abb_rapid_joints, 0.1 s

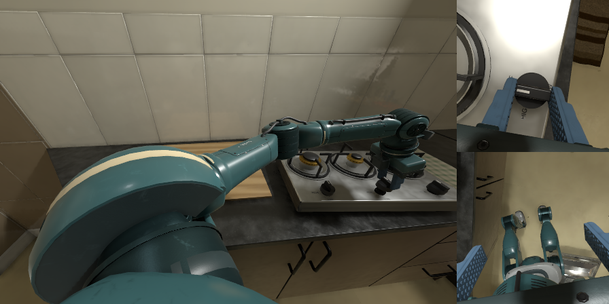R joints 143 19 -100 66 -46 116 -126, 403 -107 479, 0 0 -100, 0 -100 0, 110. L joints 85 17 -73 50 76 -76 2, 685 126 131, 33 -19 -93, -49 -87 0, 37. Torso joints 390. Base. Head 60 34. Camera 73 77 477, 41 72 -56, 87 -50 0
T_ROB_R: MoveAbsJ [142.6,18.8,-99.7,65.9,-45.7,116.3,-126.4], vmax, fine, tool0;
T_ROB_R: g_MoveTo 110.0;
T_ROB_L: MoveAbsJ [85.0,17.1,-73.3,49.8,75.8,-76.2,1.7], vmax, fine, tool0;
T_ROB_L: g_MoveTo 36.7;
Set_torso [390.4];
Set_base [0.0,0.0,0.0];
Set_head [60.2,34.3];

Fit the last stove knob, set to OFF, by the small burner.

T_ROB_L: MoveAbsJ [84.8,16.9,-73.3,49.5,75.7,-76.0,1.6], vmax, fine, tool0;
T_ROB_L: g_MoveTo 0.0;
Set_base [0.2,-0.1,0.0];
